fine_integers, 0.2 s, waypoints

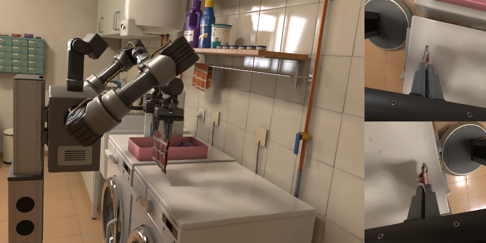R 403 -103 1047, -2 0 -100, -100 -1 2, 3. L 402 67 1046, -2 0 -100, 100 1 -2, 3. Base. Camera -46 -1429 1375, 35 92 -18, 94 -34 8
40290,-10303,104692,22187,-22069,-198,277,40197,6656,104573,-22065,-22192,204,266,0,0,0

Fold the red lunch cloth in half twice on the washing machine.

35100,-10331,102705,22293,-22158,-76,566,34989,6662,102587,-22129,-22270,-1,0,2,0,-4
